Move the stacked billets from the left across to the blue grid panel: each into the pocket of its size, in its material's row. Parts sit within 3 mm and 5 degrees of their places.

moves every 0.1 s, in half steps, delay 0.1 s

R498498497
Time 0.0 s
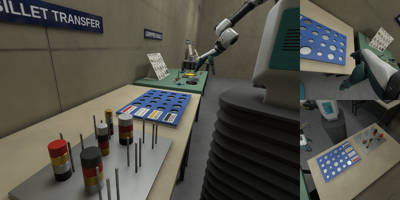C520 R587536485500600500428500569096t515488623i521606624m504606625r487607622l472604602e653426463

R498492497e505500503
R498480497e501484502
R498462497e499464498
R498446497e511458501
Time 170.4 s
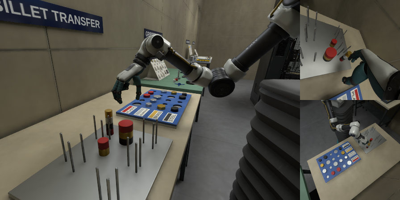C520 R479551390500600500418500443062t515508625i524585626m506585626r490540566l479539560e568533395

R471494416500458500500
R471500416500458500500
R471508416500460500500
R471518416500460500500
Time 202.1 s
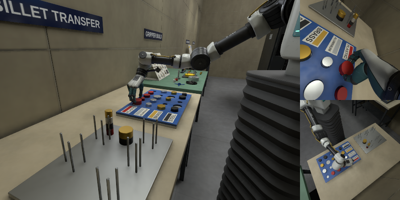C520 R484575459500600500446500416044t515517624i524577625m507575625r490543556l478541551e567515452

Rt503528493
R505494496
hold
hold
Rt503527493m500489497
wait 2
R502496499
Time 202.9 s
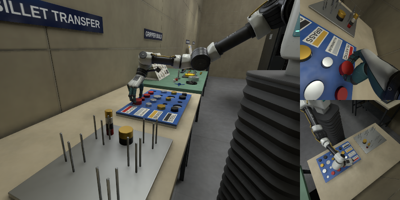C520 R484575459500600500446500416044t515517624i524577625m507575625r490543556l478541551e568515452

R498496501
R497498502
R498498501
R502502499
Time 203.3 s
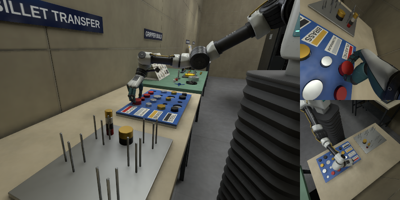C520 R483576460500600500446500416044t515517624i524577625m507575625r490543556l478541551e566513451

R503502498
R505506496
R505506496
R504506499
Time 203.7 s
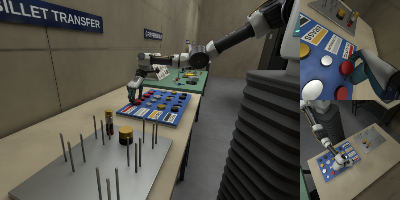C520 R483578460500600500446500416044t515517624i524577625m507576625r490543556l478541551e565513451

R504502499
R503500498
hold
hold
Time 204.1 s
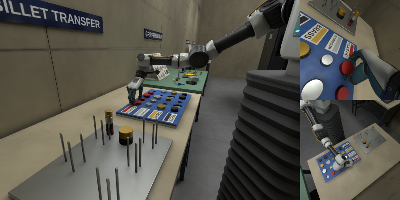C520 R483579460500600500446500416044t515517624i524577625m507575625r490543556l478541551e564512450

hold
Rt501514498i499492499m500494499
Rt499500500i500499500m500499500
R506496498t500498500i500502500m500502500
Rt500496500i500505500m500504500
R504496499t501490500i500511500m500511500r500499502l500499501
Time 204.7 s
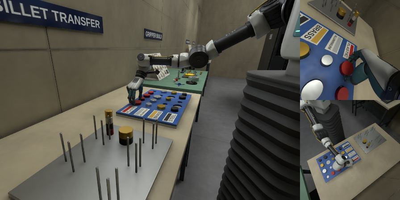C520 R483579460500600500446500416049t515514624i524579625m507578625r490543556l478541551e565512450

R503490498t500488500i500513500m500514500r500496504l501498505
R503474498t500492500i499507500m499509500r500499505l500499504
R504456492t500498500i499501500m499503500r500499503l501498504
R505450468500496500500r500501505l500499505
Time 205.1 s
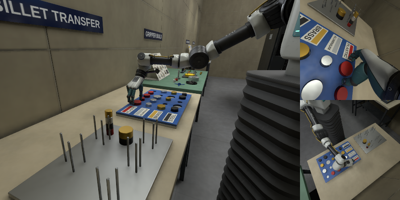C520 R483575460500600500445500416070t515504625i524589626m506589625r490541560l478540555e566514452

R504454438500492500500m500499500
R502464409500488500500l500501503
R501472395500486500500r500500502l501500501
R502480386500484500500
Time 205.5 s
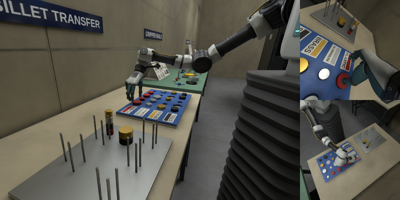C520 R483568447500600500450500413069t515505625i523588626m506589625r490541564l478539559e569518450

R502484386500484500500r500499501
R502484386500484500500r500499501
R500482388500484500500
R500484388500484500500
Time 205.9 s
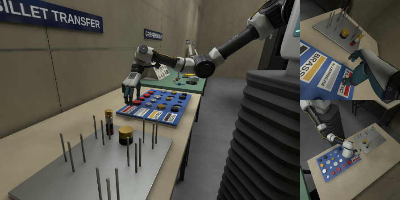C520 R482565422500600500461500408068t515505625i524588626m506589625r490540566l479539559e567523435

R502484386500484500500
R502484386500484500500
R502482386500484500500
R500484388500486500500
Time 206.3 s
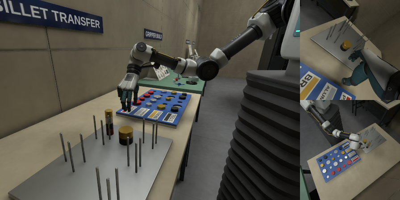C520 R482563400500600500472500404068t515505625i524588626m506589625r490540566l479539559e564523420

R500486388498486501500
R501494389500484500500
R502502393500484500500
R500514410500488500500
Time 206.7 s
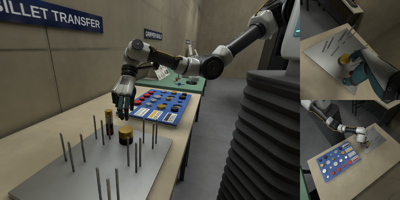C520 R481562378500600500482500402068t515505625i523588626m506589625r490540566l479539559e561518405

R500522433498492501500
R501522463
R503516488
R504510499501500502500
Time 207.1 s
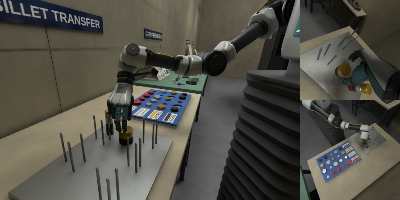C520 R481567369500600500486500401068t515505625i523588626m506589625r490540566l479539559e560515400

R503504500
R503500498
hold
hold
hold
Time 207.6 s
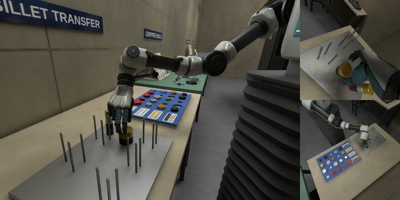C520 R481568369500600500486500401068t515505625i523588626m506589625r490540566l479539559e560515400

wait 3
R501498502
hold
hold
R503496498
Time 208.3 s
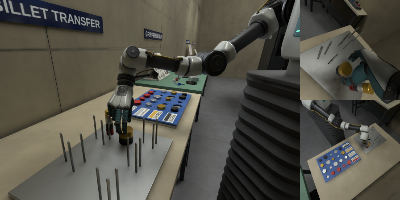C520 R481568370500600500486500401068t515505625i523588626m506589625r490540566l479539559e560515400

hold
R503498498t500505500i500495500m500494500
R502510496t500511500i500489500m500488500
R501520494i500489500m500488500
R502522496t500510500i500489500m500488500
R503514498t500509500i500495500m500495500
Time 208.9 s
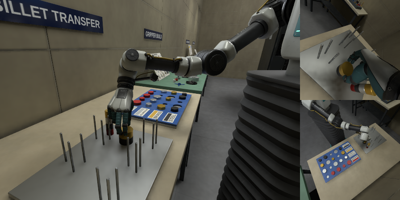C520 R481572369500600500486500401048t515514625i524577626m506577626r490540566l479539559e559514400

R504506499t500507499i500496499m500497499
R504504499t502525494i499489497m500489496r500500498l500501498
Rt504541487i498480495m499481493r500500497
Rt505544484i498478494m499479492l501500497
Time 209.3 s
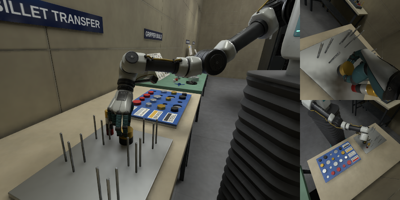C520 R481572369500600500486500401044t515517624i524576625m506575625r490540564l479539558e559514400

Rt505545483i498475494m499476492r500500497l501500497
Rt505545483r500500497
Rl500500498
R504498499t505542485i497477494m500478492r500500497l500500498
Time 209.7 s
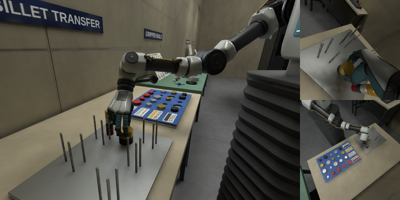C520 R481572369500600500486500401043t515517624i525575625m505575625r490540561l479539555e559514400

R508484507t504537488i497480495m500481494l500500498
R512468518500498500500t504532491i497483496m501484495r500501497l500501498
R522460547500494500500t503528493i497485497m501486496l500501498
R536464574500490500500t502525494i498486497m500487496
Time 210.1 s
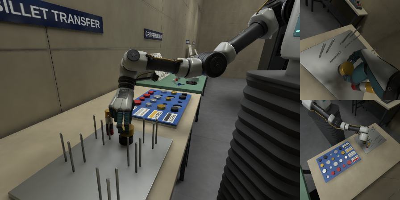C520 R482569373500600500487500401044t516516625i524576625m506575625r490541558l479540552e561518402

R548476595500488500500t502524495i498487498m500488497r499501498l500501499
R550482601500488500500t501523495
R551488603499488498500t502527493i498486497m500487496l500501499
R550492601499488498500t502531492i498484497m500485495r500502499
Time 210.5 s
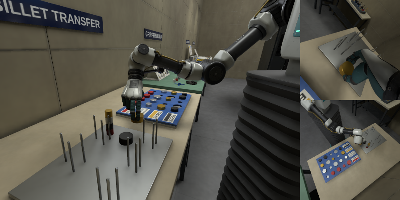C520 R492566393499600500495500400044t516516624i524576625m506575626r490542556l478541551e568527416

R548494602500486500500t503535490i498482496m500483494
R548492602500486500500t503538488i498480495m500481493
R549492604502488499500
R549492604500488497500
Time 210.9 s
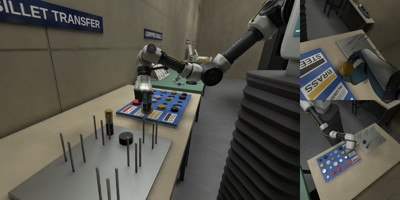C520 R501566413499600500504500400044t516516624i524576625m507575625r490543556l478541551e575530434

R551494603499488498500t503536489m499482494
R551494603500488500500t503535490i498481496m499483494
R551494603500488500500t502533491i498482496m499484495
R548492602500488500500t502531492i498483497m500485495
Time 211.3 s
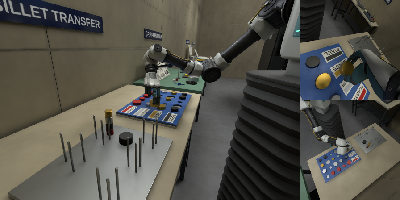C520 R511566434500600500512500401044t516516624i524576625m506575625r490543556l478541551e583528453

R548492602500488500500t502529493i498484497
R549494604502488499500t502528493m500486496
R551494603502486499500i498485497
R550494601500488500500t501527494m500487496
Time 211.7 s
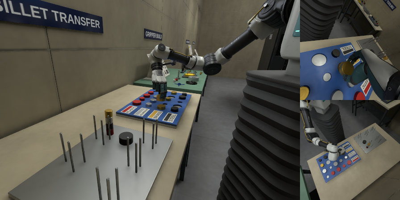C520 R521566454500600500521500402044t516516624i524576626m506575626r490543556l478541551e591521470

R550494601500488500500
R548494602500488500500t502528493m500486496
R550494601502488499500
R548494599502488499500t502530492i499484496m500485495
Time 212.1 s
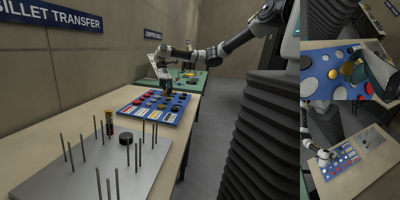C520 R530566475499600500529500404044t515516624i523576626m506575626r490543556l478541551e597511481

R549502597502488499500t502533491i499483496m500484495
R545512592500488500500i498482496
R536526571500492500500
R525534547500494500500t503533491
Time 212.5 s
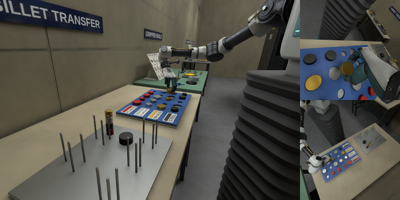C520 R539569493499600499536500407044t515516624i524575626m507575626r490543556l478541551e598506485

R513532520502496499500
R505520503
R502506496t503532492i498484497
R502500496
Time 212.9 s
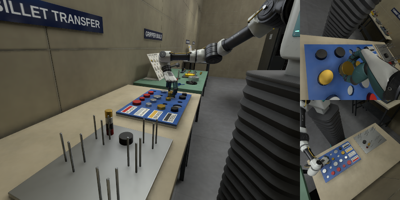C520 R540575496500600500538500407044t515516624i524575626m507575626r490543556l478541551e596509482

hold
Rt503530492m499485495
hold
Rt503529493i498485497
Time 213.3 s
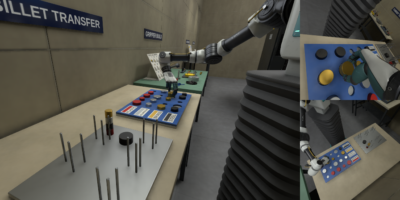C520 R540575496500600500538500407044t515516624i524575626m506574626r490543556l478541551e596509482

Rm500486495
R503494498t502530492i498484496
Rt502531492
R502496496
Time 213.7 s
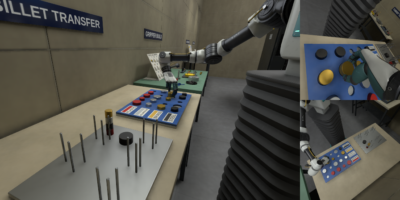C520 R540575496500600500538500407044t516516624i523575626m506574625r490543556l478541551e596510482

R501496494t502532491i499483496m500485495
R502500493t502533491
R502504496m500484495
R502506496
